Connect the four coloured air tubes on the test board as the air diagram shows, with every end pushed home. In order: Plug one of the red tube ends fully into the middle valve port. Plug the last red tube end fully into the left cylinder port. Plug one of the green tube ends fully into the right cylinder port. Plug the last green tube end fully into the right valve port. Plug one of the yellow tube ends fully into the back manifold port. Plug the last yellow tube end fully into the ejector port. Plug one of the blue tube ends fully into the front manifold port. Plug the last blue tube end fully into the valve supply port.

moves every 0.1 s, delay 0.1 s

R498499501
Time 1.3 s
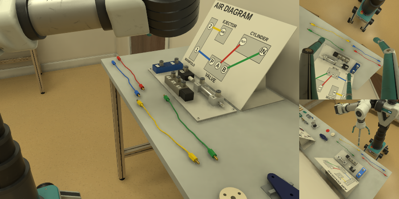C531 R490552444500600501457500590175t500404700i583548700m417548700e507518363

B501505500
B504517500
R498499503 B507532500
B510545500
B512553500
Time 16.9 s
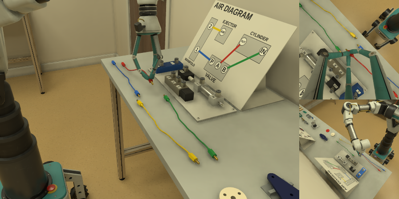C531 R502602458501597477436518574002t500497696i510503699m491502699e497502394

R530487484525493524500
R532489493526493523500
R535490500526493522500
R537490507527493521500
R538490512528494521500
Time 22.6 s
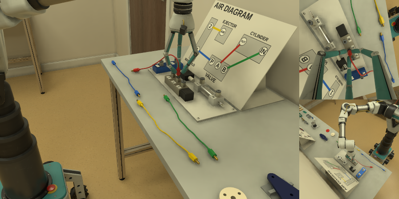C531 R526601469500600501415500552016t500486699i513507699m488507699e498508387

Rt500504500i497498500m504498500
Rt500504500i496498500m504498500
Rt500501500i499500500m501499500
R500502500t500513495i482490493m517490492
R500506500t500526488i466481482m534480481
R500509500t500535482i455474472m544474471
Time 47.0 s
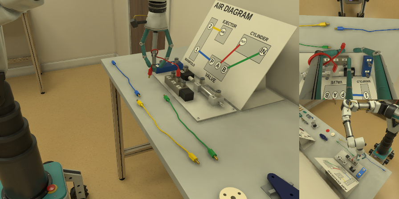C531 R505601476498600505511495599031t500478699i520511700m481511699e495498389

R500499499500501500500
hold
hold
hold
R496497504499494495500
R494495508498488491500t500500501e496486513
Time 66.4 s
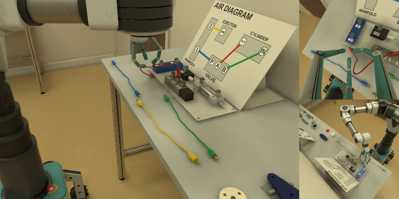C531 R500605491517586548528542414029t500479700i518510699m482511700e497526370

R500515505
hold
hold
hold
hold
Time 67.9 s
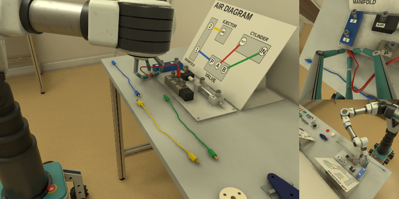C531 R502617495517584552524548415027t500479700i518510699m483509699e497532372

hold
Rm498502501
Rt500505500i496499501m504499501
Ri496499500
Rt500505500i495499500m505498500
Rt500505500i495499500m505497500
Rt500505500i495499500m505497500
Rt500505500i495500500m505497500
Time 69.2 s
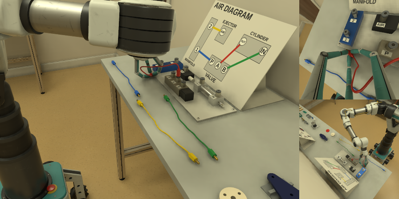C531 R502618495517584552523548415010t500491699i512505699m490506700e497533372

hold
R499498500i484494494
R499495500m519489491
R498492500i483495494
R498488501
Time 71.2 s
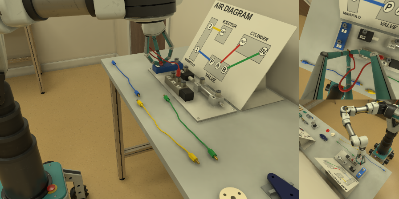C531 R515600487518596520523516404006t500495697i509507698m489502699e499515388

R545481481464501499500t499505499i485489494m525497491
R546486482464501499500t499505499i485487493m525499491
R546490482464501499500t500508497i486488493m520494492
R547493481465501498500
R545495480466501498500i484489493
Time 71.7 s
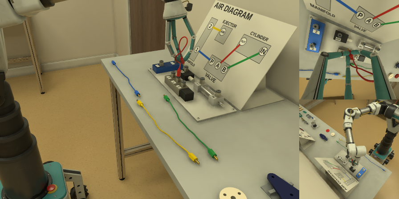C531 R534594476518594471522468408005t500496697i510508699m490500699e497510416

R538502480472501498500t500508497m519495493
R528510482480501499500
R517517486489500499500
R508519491
R503514495
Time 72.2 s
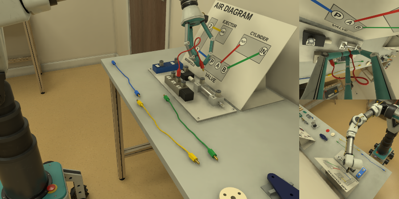C531 R548596467518580443521440422004t500496697i509508699m491499699e494516431

R500507499
R499502500499500499500
R498500500
R498499500500500499500
hold
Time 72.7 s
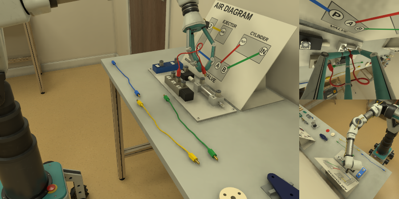C531 R548599466519579442520439423004t500496697i509508699m491499699e494517432

hold
R499499500500500500500
R499498500501501499500
R498497500507509495500
R497494498514517490500
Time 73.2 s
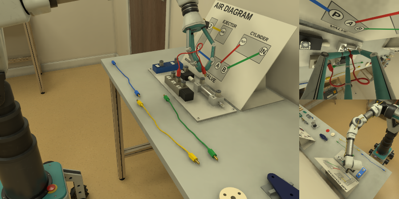C531 R548599466519580443520440423004t500496697i509508699m491499699e494517431

R497493497520524487500
R497492495522527486500e509487459
R498493495523528486500
R498494495523529488500
R498494495523530489500
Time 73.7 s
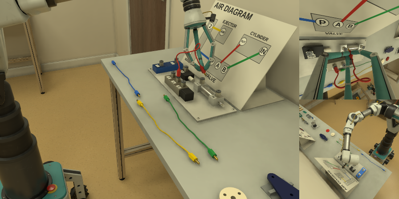C531 R548597466518590460482463409004t500496697i509508699m491499699e498512414

R497494495523531491500
R497494495523532493500
R497493494523532494500
R497494494523532496500
R497494494522532498500
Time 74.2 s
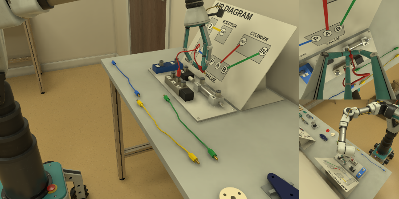C531 R547596465517597483440496420004t500496697i509508699m491499699e499511395

R497495495522533500500
R499496495522533502500
R500497495521533504500
R500498495520533506500
R501499496519533508500
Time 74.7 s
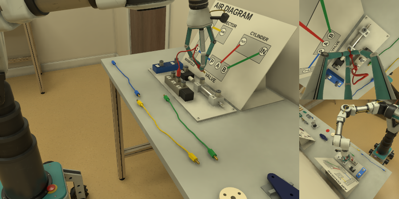C531 R546596465514599504413514453004t500496697i509508699m491499699e498514382

R502500496519533510500
R503500495518533512500e495515474
R504501495518532514500e495515476
R504501496517532515500
R503502496517531516500
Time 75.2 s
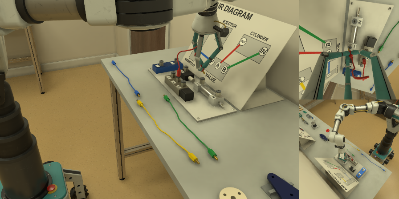C531 R547596465507597525400507500004t500496697i509508699m491499699e496520370

R503501496516531517500
R503502496515531519500
R504502496515530521500
R504503496514529522500
R503506497513527522500
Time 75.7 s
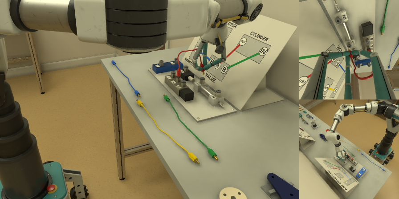C531 R548596465498588547414474545004t500496697i509508699m491499699e493528361

R501507498511525520500
R500506499508517515500
hold
hold
hold
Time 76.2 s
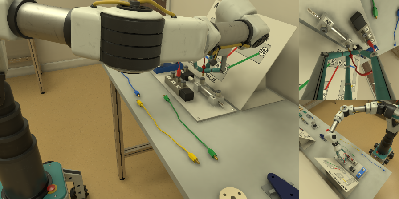C531 R549598465493581559437451560004t500496697i509508699m491499699e492533358

hold
R498500499499500499500
R497503497
R497505497499500500500
R497507498499500500500
R498507500
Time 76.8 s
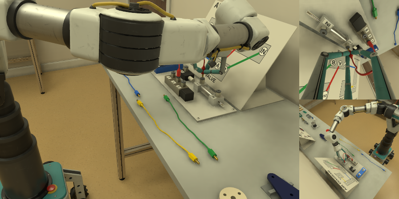C531 R548600464493581558437451560004t500496697i509508699m491499699e492534357

R499507501
R499505501
hold
hold
hold
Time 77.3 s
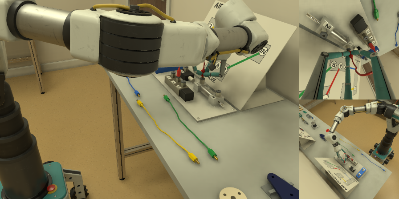C531 R548602464493581558437451560004t500497697i509509699m491499699e492534358

hold
R498500501
Rt500504499i492494497m510498497
R498499501t500501500i500500501m500500501
R498498501499496497500t500499500i501500500m499500500
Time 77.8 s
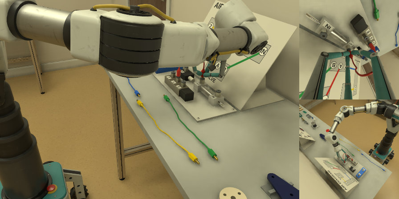C531 R548602464493581558437451560005t500496697i509509699m490499699e492534358

R498498501499487491500t500498500i501500500m499501500
R498498502499479486500t500497500i502500499m499501499
R498497502499474482500t500497500i502501499m498502499
R498497502499473481500t500489501i508503500m492509500
R498497503499472481500t500488502i508502501m490513501
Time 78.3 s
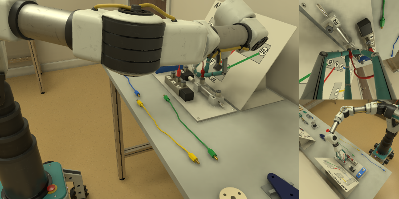C531 R548602464493583555418463545012t500492697i512511699m487500698e492534359

R498498503498472482500t500490502i505500501m492513501
R498498503498471482500t500495501m497507500
R498498503497471483500m501500500e504495510
R499497503495472483500m503498500
R499497503493472483500t500499500m503498500
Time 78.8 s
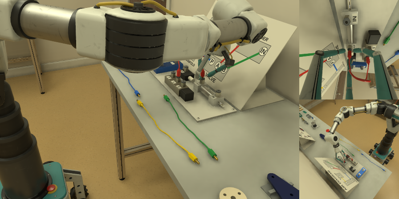C531 R548602464493587549401489504031t500479699i519511700m480512699e494533362

R498496504491472484500
R498496505488472486500
R498495506485473487500
R498494508482474488500
R497495509479475490500
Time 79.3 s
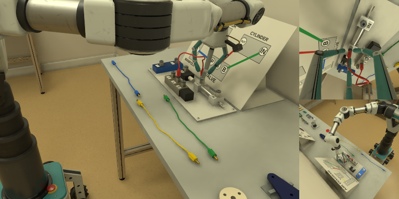C531 R548602465495595532406506466031t500478699i519511700m481511699e497527372

R497495509477477492500
R497496509476478493500
R497496507479482495500
R498496505486488497500
hold
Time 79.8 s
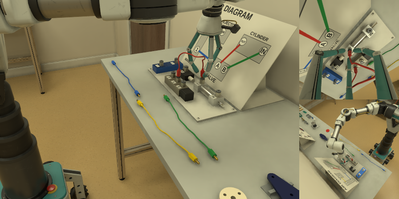C531 R548601465498600504419501441031t500478699i519511700m481511699e500521387

R499498500498498499500
hold
hold
R497499500500494500500t500502500i497498500m502499500
R496499499500487500500t500504500i495497500m504497500
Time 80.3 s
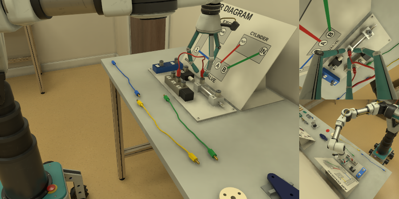C531 R548601465499600500422500437029t500479699i518511700m482511699e500520391

R496499499500482500500t500504500
R497499499500480500500t500504500i495497500m504498500
R498499500500479500500t500504500i495497500m504498500
R499499500500479500500t500504500i495497500m504498500
R499498501500479500500t500504500i495497500m504498500
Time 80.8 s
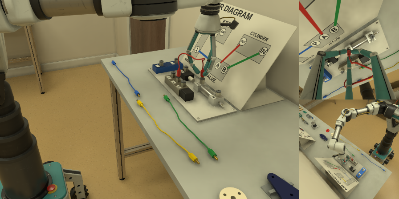C531 R548601465499600500442499419013t500486699i510506700m488507699e500521390

R499498501500480500500t500504500i499499499m504498500
R499498501500486500500t500499500i500499499m504497500
R499498501500492499500t500513495i482489492m516490493
R499498501t500524490i468481484m529483485
R499499502t500527488i465480481m532482482
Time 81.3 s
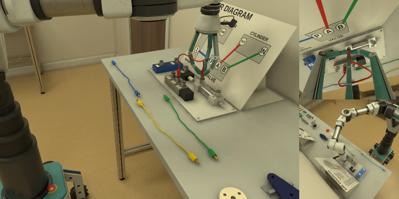C531 R548601465499600500458500409008t500488699i508505699m491505699e500521390

R499501502500500500500t500526489
R499505502i467480482
R499509501
R499512501t500528487i463477478m536479479
R499516501t500531486i459475475m539477476
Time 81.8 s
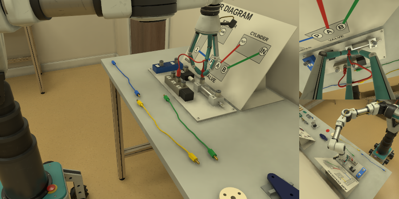C531 R548602465499600500458500409006t500490698i508506699m492505699e500521391

R499517501t500534483i455473471m543475472
hold
R498512501
Rt500533484
hold
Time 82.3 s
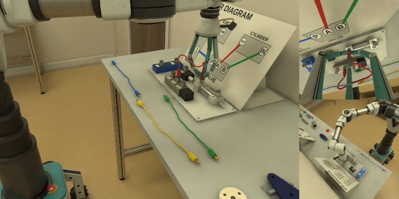C531 R548603465500600500458500409006t500491697i507506699m492506698e500522391

hold
R498504500
R498497500
R498496500
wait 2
Rt500527488i463477478m535479479
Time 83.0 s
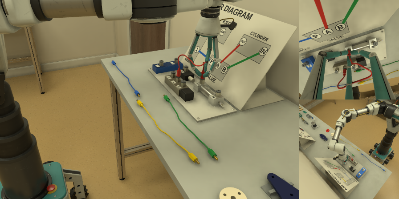C531 R548603465499600500458499409006t500491697i507506699m492505698e500522391

Rt500523491i467479482m531482483
hold
Rt500521492i471481485m528484486
Rt500508497i486490493m513492494
Rt500494501i504501499m496502500
Rt500489502i511505501m490506501
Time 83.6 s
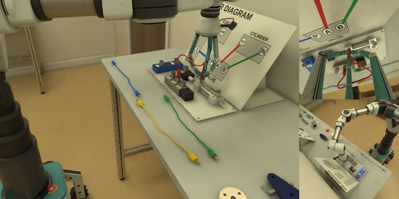C531 R548603465499600500458499409008t500489698i508506699m491505699e500522390

Rt500488502i512506501m489506501
Rt500493501m493504501
Rt500499500i502501500m498501500
hold
R499492500
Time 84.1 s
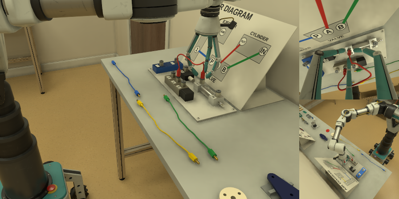C531 R548603465499600500458500409032t500478700i520512700m481511700e500522390

R498480500
R498463500500501500500e498482500
R497450499
R494441500500504500500
R490436502500508500500
